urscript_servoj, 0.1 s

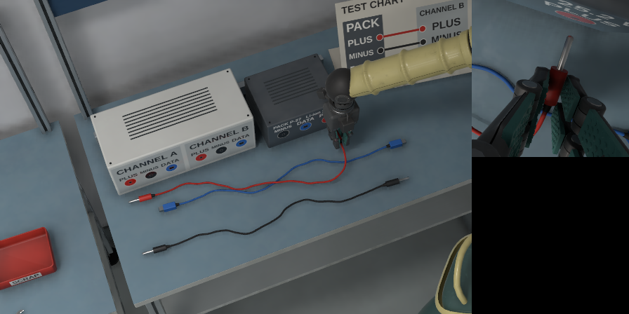R joints 145 38 27 112 -56 -60 64, 682 -274 64, 0 0 -100, -39 -92 0, 15. Torso joints 506. Camera -40 609 1850, 42 -31 -85, -68 -73 -7
servoj([2.5260, 0.6627, 0.4786, 1.9521, -0.9718, -1.0457, 1.1215])
rq_move(222)
set_torso([0.506])

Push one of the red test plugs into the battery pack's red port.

servoj([2.5218, 0.6604, 0.4795, 1.9462, -0.9699, -1.0456, 1.1187])
rq_move(255)
